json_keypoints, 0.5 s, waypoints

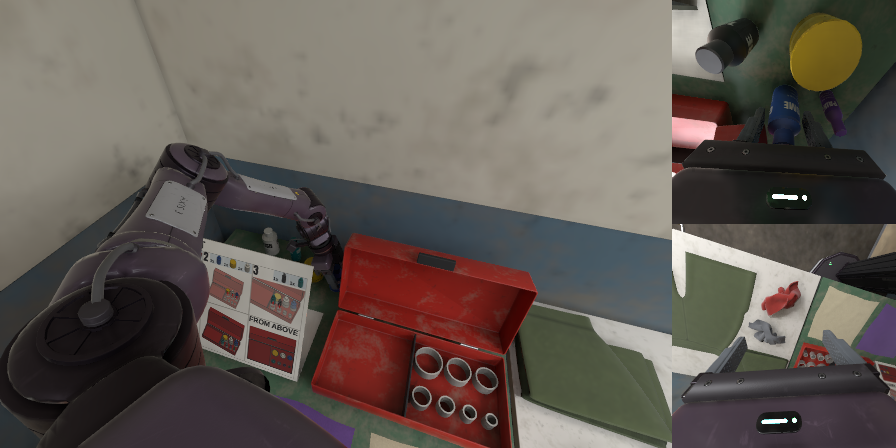R 319 -352 412, 0 0 -100, -71 71 0, 110. L 506 418 56, 15 -27 -95, 87 50 0, 54. Base. Head 43 43. Camera 115 57 767, 53 50 -68, 68 -73 0
{"right": {"points": [319.3, -351.9, 532.2, 365.3, -397.5, 412.1, 273.2, -305.8, 412.4]}, "left": {"points": [487.6, 451.1, 169.7, 538.0, 436.9, 55.6, 474.0, 400.1, 55.8]}, "base": [0.0, 0.0, 0.000], "head": [0.749, 0.750]}

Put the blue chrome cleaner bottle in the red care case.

{"right": {"points": [319.3, -351.7, 532.3, 365.3, -397.3, 412.2, 273.2, -305.6, 412.5]}, "left": {"points": [487.8, 450.9, 169.8, 526.9, 430.3, 55.7, 485.4, 406.4, 55.8]}, "head": [0.749, 0.752]}
